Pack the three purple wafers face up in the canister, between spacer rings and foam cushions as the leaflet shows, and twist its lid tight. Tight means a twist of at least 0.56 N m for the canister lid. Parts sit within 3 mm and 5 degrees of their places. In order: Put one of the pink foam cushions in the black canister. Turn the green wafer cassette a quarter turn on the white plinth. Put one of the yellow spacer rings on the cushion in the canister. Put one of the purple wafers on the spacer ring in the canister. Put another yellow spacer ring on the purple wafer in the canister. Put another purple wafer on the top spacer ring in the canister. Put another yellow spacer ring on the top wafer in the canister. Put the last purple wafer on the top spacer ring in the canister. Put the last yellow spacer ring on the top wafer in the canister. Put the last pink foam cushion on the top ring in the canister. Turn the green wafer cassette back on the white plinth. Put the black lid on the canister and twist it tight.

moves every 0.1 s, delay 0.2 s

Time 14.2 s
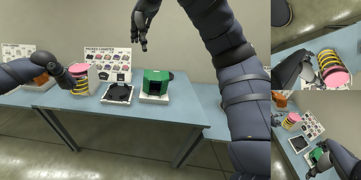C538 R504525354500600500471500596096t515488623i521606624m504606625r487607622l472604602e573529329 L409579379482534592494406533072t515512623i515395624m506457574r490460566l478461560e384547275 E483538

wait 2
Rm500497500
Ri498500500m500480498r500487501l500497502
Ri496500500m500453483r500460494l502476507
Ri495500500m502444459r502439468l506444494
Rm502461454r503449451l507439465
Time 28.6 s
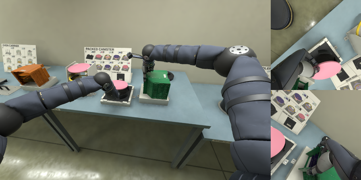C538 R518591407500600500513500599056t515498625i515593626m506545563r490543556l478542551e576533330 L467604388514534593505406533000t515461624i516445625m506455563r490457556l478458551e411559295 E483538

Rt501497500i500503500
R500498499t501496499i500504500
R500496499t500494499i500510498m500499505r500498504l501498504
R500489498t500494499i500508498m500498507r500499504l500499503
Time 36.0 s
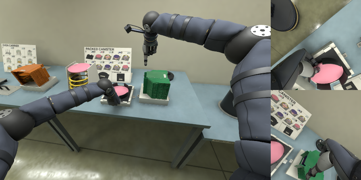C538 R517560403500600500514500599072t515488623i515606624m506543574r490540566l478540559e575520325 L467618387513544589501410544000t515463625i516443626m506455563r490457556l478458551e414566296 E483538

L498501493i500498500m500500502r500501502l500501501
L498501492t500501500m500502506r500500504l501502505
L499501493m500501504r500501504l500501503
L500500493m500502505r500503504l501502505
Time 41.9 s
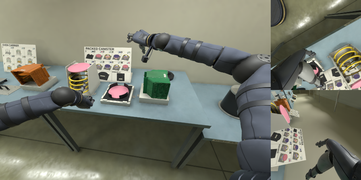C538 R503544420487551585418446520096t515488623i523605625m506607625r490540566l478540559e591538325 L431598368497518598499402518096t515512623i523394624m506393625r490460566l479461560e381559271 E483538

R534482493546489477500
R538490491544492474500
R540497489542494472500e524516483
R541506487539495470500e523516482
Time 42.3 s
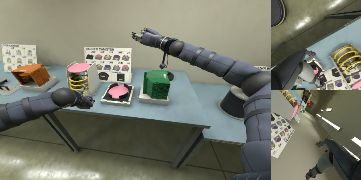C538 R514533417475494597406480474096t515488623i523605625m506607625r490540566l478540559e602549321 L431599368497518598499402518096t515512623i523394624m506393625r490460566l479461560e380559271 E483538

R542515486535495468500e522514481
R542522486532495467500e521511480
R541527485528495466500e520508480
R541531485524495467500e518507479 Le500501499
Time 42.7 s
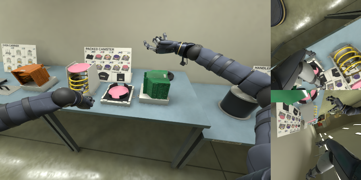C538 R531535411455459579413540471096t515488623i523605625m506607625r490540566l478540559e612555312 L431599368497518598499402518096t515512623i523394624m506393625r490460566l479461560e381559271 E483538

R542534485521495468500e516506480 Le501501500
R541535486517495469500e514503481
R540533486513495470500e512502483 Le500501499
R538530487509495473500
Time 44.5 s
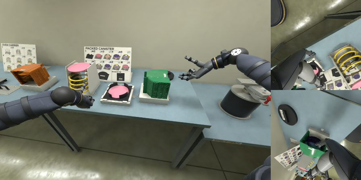C538 R572568394411500546500600500096t515488623i523605625m506607625r490540566l478540559e627557293 L431597368497518598499402518096t515512623i523394624m506393625r490460566l479461560e381559271 E483538

R497525505500494500500t500514501i500488500m500489500 L486512509501498500500t500485501i500513501m500511500
R497527506500493500500t500509500i500491500m500488500 L485512510501497500500t500488500i500511500m500512500
R497527505500493500500t500509500i500490500m500488500 L484513509500497501500t500486500i500511500m500512500
R498527505500493500500t500511500i500489500m500488500 L484514509500497500500t500486500i500510500m500512500
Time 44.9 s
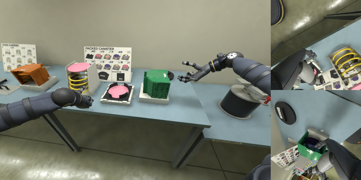C538 R571575395409500541500600500076t515502625i523593626m506596625r490540566l478540559e625558295 L428601370494517598499401517077t515497624i523406626m506404625r490460566l479461560e380561271 E483538

R497528506500493500500t500510500i500490500m500488500 L484512510501497500500t500488500i500510500m500512500
R497528506500493500500t500508500i500489500m500488500 L484512510501497500500t500491500i500511500m500512500
R498528506500493500500t500508500i500488500m500488500 L483514510500497500500t500492500i500512500m500512500
R498528506500494500500t500510500i500487500m500488500 L483514510501497500500t500491500i500513500m500512500
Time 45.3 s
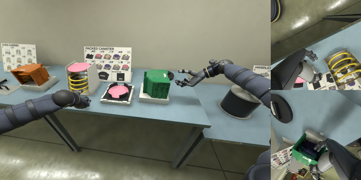C538 R570587397405500531500600500052t515514625i523580626m506581626r490540566l478540559e622562301 L421606375490516598498401516048t515482624i523419626m506419626r490460566l479461560e381564271 E483538

R498528506500494500500t500511500i500486500m500487500 L484514509501497500500t500491500i500513500m500513500
R498527507500493500500t500512499i500493499m500489499 L484513509501497500500t500499499i500503499m500502499
R497525506500494500500i500493499m500494499 L483513509500497500500t501492498i500505498m500504498r500500499l500500498
R496521504500495499500m500497500 L483514509500497500500t500499500i500501500m500501500r499500500l500500499e503503503
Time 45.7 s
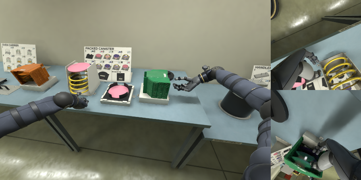C538 R569599399402500521500600500025t515525625i523565626m506566626r490540566l478540559e616566308 L413612379485515598498401515022t515472625i523435626m506434626r490460566l479461560e382567272 E483538

R498512502500497499500t500503500 L485512508501497501500t501495499i500505499m500505499r500500499
Rt500501500i500501500m500499500 L488508507t501492498i499506499m500506499r500500497l500499498
Rt501505499i500498500m500497499r500500498l501500499 L493505504500499500500t500499500i500501500m500502500r500500501l500500501
Rt500501500i501500500m500499500r500500499l501499500 Lt499500500r500500501l500500501
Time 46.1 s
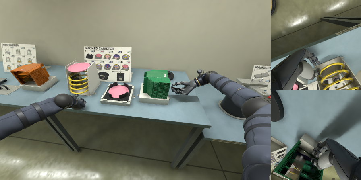C538 R568608400401500513500600500010t515533624i523558625m506559625r490540566l478540559e609570313 L406618383481514597498401514014t515468624i523439625m506438625r490460565l479461559e383569273 E483538

Rt500505499i500497499m500497499r500500499l501500499 Lt500495499i500502500m500502500r500499499l500500499
R500500500t499499500i500501500m500501500r500500501l500500501 Lt500502500i500499500m500499500r500500501l500500501
Lt500497499i500502499m500502499r500500499l501500499
Rt500498501 Lt499505502i501498501m500498501r500500502l501500501
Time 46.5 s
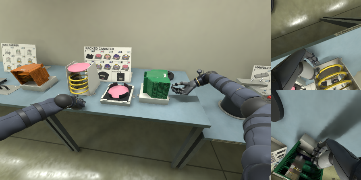C538 R568608401401500513500600500006t515536624i524557625m506557625r490540565l479539559e609570314 L404619384480514597497401514008t515464623i523441625m506441625r490460565l478461559e383570273 E483538

L499500501r500500501
L498500508l500500501
L497500515
L496499518
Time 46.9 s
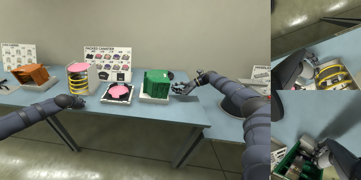C538 R568608401401500514500600500008t515535624i524558625m506558625r490540566l479539560e609570314 L404619384480514597498401514010t515466624i524440625m506440625r490460566l479461559e384570273 E483538

L496499518
L496499514
L497499510
L498499505
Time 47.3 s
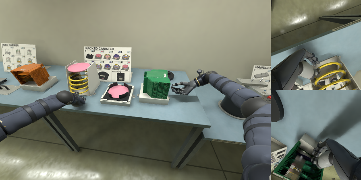C538 R568608401401500514500600500008t515535624i524558625m506558625r490540566l478539560e609570314 L402619391480514597498401514012t515467624i524440626m506440625r490460566l479461559e388570278 E483538

hold
hold
Lt500496500i500505500m500504500
Lt500495500m500505500
Lt500495500i500506500m500505500
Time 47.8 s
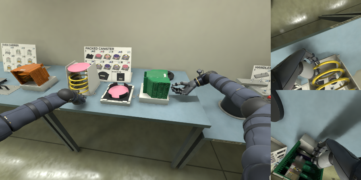C538 R568608401401500514500600500008t515535624i524558625m506558625r490540566l478539560e609570314 L402619394480514597497401514012t515467624i524440626m506440625r490460566l479461559e389570280 E483538

Lt500495500i500506500m500505500
Lt500495500m500505500
Lt501494498i499503498m500502498r500500499
L500500500t502487495i498505497m500504497r500500497l500500498
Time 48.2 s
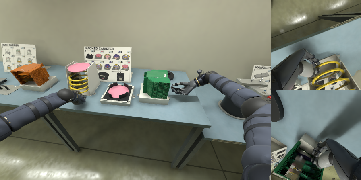C538 R568608401401500514500600500008t515535624i524558625m506558625r490540566l478539560e609570314 L402619394480514597498401514002t515462625i524446626m506445626r490460566l479461559e389570280 E483538

Lt502482492i497507496m499506495l501500497
L500500499t502484493i498508496r500500497
L499498494t502484494i498510496m499508496r500500497l501499497
L498497487r500500497
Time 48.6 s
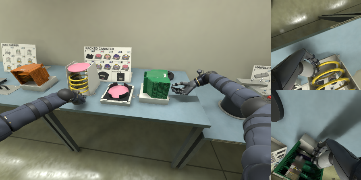C538 R568608401401500514500600500008t515535624i524558625m506558625r490540566l478539560e609570314 L402619394480514597498401514000t515460624i524446626m506446625r490460564l479461558e389570280 E483538

L497496480m500508497r500500497l500500498
L496497474i497509497r500500497l500500498
L495499465e478495474
L494500457r500499498l500499498e475495467
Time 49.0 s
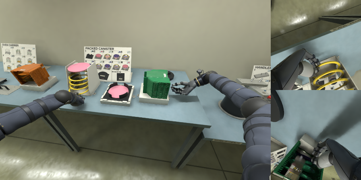C538 R568608401401500514500600500008t515535624i524558625m506558625r490540566l478539560e609570314 L401618389480514597498401514000t515461624i524447625m506446625r490460560l479460555e385569276 E483538

L493500454e475497463
L494500454e478498463
L504495459500502500500r499499498l500499499e483496468
L516489467500504500500e489494477
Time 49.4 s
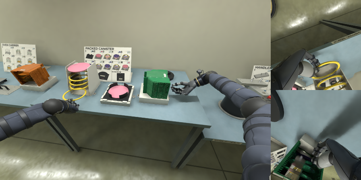C538 R568608401401500513500600500008t515535624i524558625m506558625r490540566l478539560e609570314 L399617372480514597497401514000t515461624i523447626m506446625r490459558l479459552e375568262 E483538

L532483483500506500500e497494495
L543480498499508500500r500498499e505493513
L550479506498509500500e510493523
L551479509499509500500e513492527
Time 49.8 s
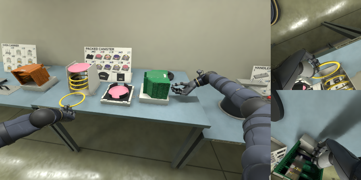C538 R568608401401500514500600500008t515535624i524558625m506558625r490540566l478539560e609571314 L405614358485514598498401514000t515461624i523447626m506446625r490458556l478458551e371566253 E483538

L550483513499508500500e517493531
L547487517498507500500e521494534
L546491523497507500500e526494537
Re500498501 L546497527496506500500e531497538
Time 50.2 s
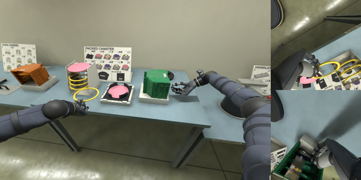C538 R568608401401500514500600500008t515535624i524558625m506558625r490540566l478539560e609570314 L427605362498516599500401516000t515461624i523447626m506446625r490457556l478458551e376563264 E483538

L545497529497505500500e535497537
L544498529497505500500
L543500528497505500500
L542499526497504500500
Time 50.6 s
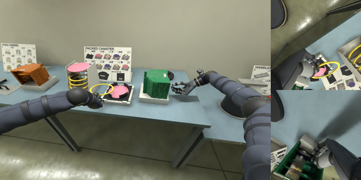C538 R568609401401500514500600500008t515535624i524558625m506558625r490540566l478539560e609570314 L447603373506521598502402521000t515461624i523447626m506446625r490457556l478458551e389561280 E483538

L533499521497503500500
L521499515498503500500
L509499507
hold
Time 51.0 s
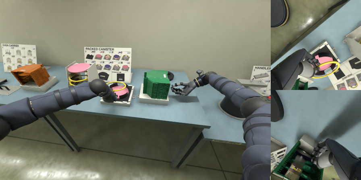C538 R568609401401500514500600500008t515535624i524558625m506558625r490540566l478539560e609570314 L465604384512526596504403526000t515461624i523447626m506446625r490457556l478458551e405562292 E483538

hold
hold
hold
R493500501 L501506501498498499500
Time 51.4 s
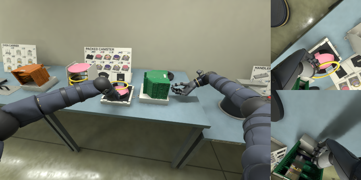C538 R568609401401500514500600500008t515535624i524558625m506558625r490540566l478539560e609570314 L467604386514526595504404526000t515461624i523447626m506446625r490457556l478458551e408562294 E483538

R485500502 L501512502497497499500
R480500503500499500500 L501514502498498499500
R481499504 L500513501
R485499503 L500514501
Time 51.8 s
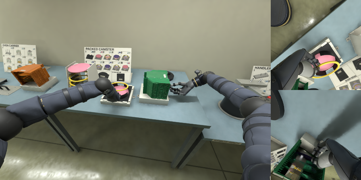C538 R564609401401500513500600500008t515535624i524558625m506558625r490540566l478539560e608570314 L467607386511529595502404529000t515461624i523447626m506446625r490457556l478458551e409563294 E483538

R490499501t500505500i500497500m500497500 L500514500499500500500
R495500500t500506500i500496500m500496500 L500512500496500501500
Ri500496500m500496500 L500510500493500501500
R500500500t500505500i500495500m500496500 L500509500490500501500
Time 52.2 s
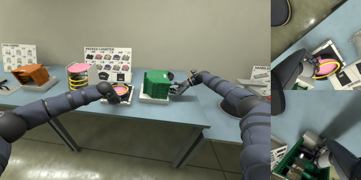C538 R558609402401500513500600500005t515537625i524557625m506557625r490540566l478539560e607571316 L468613387511530595502405530000t515461624i523447626m506446625r490457556l478458551e410566295 E483538

Rt500502500i500496500m500496500 L500507499489500501500t501488496i499506498m500505498
Rt500505498i499499499m500499499 L500503500493500501500t500496499i500502499m500502499
R501500500t501512495i499497498m500497497r500500497l500500498 Lt500501500i500499500m500500499
R507499499t502518492i498495497m499494496l501500497 Lt500502500i499498500m500498499
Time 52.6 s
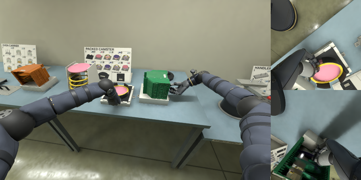C538 R558609402401500513500600500000t515540625i524553626m506553626r490540566l478539560e607571316 L467617386511543590503410543000t515460624i524446626m506446626r490457556l478458551e414566296 E483538

R514499497i498493497r500500497 L499499499t500504500i500497500m500497500
R520499497t502515494r500500497l501501497 L499500497i500498500m500497500
R523499497m500492496r500500497 L499500495
R527499496r500500497l500500498 L499500493i500498500r500502502l500501502
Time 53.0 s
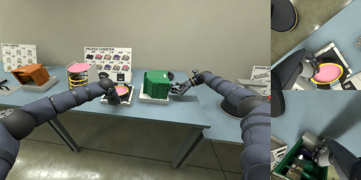C538 R562609402401500513500600500000t515543624i523554625m506554625r490540563l479539557e608571315 L467617386511544589504410544006t514464624i524443626m506443625r490457556l478458551e415566297 E483538

R531499494r500500497l500500498 L499501493
R533499492500503500500 L499501494r500502502
R533499491500506500500m499493497r500501497l500501498 L499500493r500502503l500500502
R533498487500511500500 L498496488r500501506
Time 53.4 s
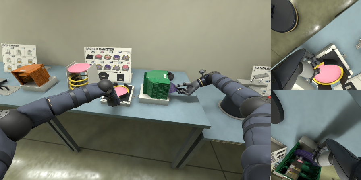C538 R574608400401500513500600500000t515543624i523554625m506553624r490540560l479540554e609570314 L467617384511544589504410544009t514465624i524441626m506441625r490459558l478459553e413566296 E483538

R532496484500516500500 L496492483l501502503
R531493481500518500500r500501499l500501498 L486490480502498500500l501502503
R528487482500517501500 L476490482505497500500t501502500i500499499m500498500r500500502l501501504
R517471488500514500500 L463494489507495500500r500500502
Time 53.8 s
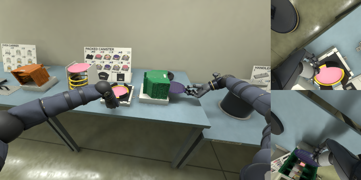C538 R588608395405500532500600500000t515543624i523554625m506553625r490541557l478541552e619568303 L465615378510543589504410543009t514465624i524441626m506441625r490460563l478461556e408565294 E483538

R506454495500510500500t501515494r500501499 L454497497509494500500
R500446499500507500500 L450500501509493500500l500500501e471501477
R496447498500507500500 L450501503509493500500r500500501e474500478
R487452498500509500500 L452501506508493501500
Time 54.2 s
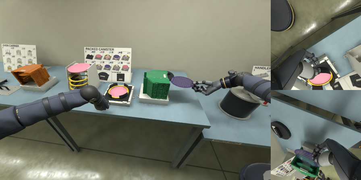C538 R595593391413500549500600500000t515543624i523554625m506553625r490542556l478542551e629560288 L448613375503533594501406533012t515467624i524440625m506440625r490460565l479461559e396565286 E483538

R475459498500511500500 L453500509507493501500
R461474498500512501500 L454500514506492500500
R451491496500512501500 L454503516505492500500
R445500495500513500500 L456503517505493501500
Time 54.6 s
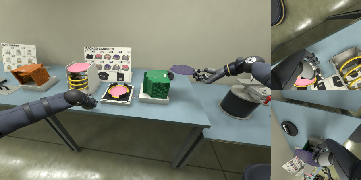C538 R588573391421500561500600500000t515543624i523554625m506553625r490542556l478542551e631556282 L427611378492522597499402522012t515467624i524440625m506439625r490460566l479461559e386565278 E483538

R444501495500513500500 L459502516504494501500
R444501495500512501500 L468501513503495501500
R446500496500512501500e490504524 L478501509502496500500e500499500
R446501496499513500500e486505532 L489500505
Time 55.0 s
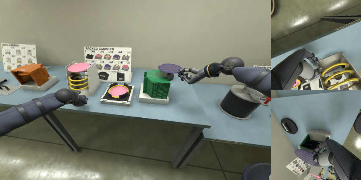C538 R565573390434500575501600500000t515543624i523554625m506553625r490542556l478542551e631556282 L409612385482516597497401515012t515467624i524440625m506439625r490460566l479461559e384567275 E483538

R446501495499514500500 L497500501501499500500
R446503495499515500500
R446503495499516500500
R445503496498516500500
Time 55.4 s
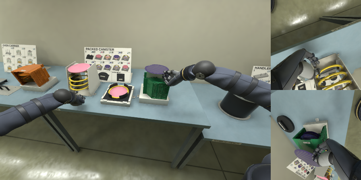C538 R542574388449501586501600499000t515543624i523554625m506553625r490542556l478542551e625560295 L404613387480514597497401513012t515467624i524440625m506439625r490460566l479461559e384568275 E483538

R445503497498516500500e444508553
R445504497497517500500e436504550
R444506497497517500500e430504544
R445509497497516499500e427504536
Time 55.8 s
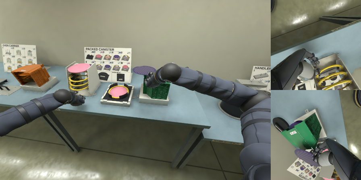C538 R519576387471504595501600496000t515543624i523554625m506553625r490542556l478542551e606565317 L404614387480514597497401513012t515467624i524440625m506439625r490460566l479461559e384568274 E483538

R446512497497515499500
R449517498497513500500
R451523499497511500500e438502510 L500499500
R455530500497509500500t501514495i499493497m500493496r499501500e445497505
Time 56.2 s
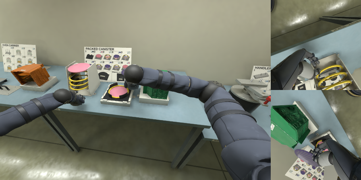C538 R496580386494508599500600491000t515543624i523554625m506553625r490542556l478542551e575566333 L405613387480514597497401513012t515467624i524440625m506439625r490460566l479461559e384568274 E483538

R458533500497508500500e450493502
R461535501497507500500e453500498
R464532503497506501500
R473526502497504501500
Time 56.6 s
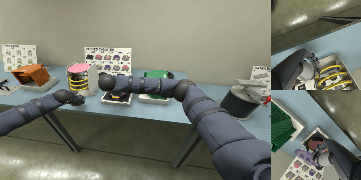C538 R478593386508513599499599487000t515542624i523553625m506553624r490543556l478542551e550566336 L404613387480514597497401514012t515467624i524440625m506439625r490460566l479461559e384568275 E483538

R483519501498502500500
R492510501
hold
hold
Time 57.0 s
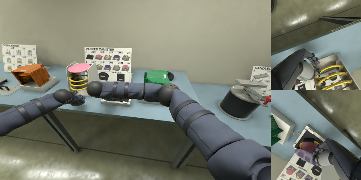C538 R468604387514516598498599484000t515542624i523554625m506553624r490543556l478542551e535569333 L404614387480514597497401513012t515467624i524440625m506439625r490460566l479461559e385568275 E483538

hold
R498506499500501499500 L499499507
R496513499500502497500 L497499515
R497516499 L497500519500501500500
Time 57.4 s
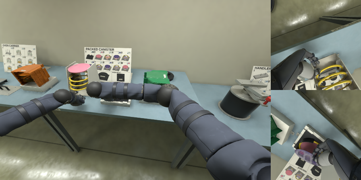C538 R467604387514516598498599484000t515542624i523553625m506553624r490543556l478542551e534570333 L404614387480514597497401514012t515467624i524440625m506439625r490460566l479461559e384568275 E483538

R500515500 L496500519
R501514500498500500500 L497499516
R501513500495500501500 L499499512t500497500i500503500m500504500
R500510500489500502500 L499499506t500496500i500504500m500505500
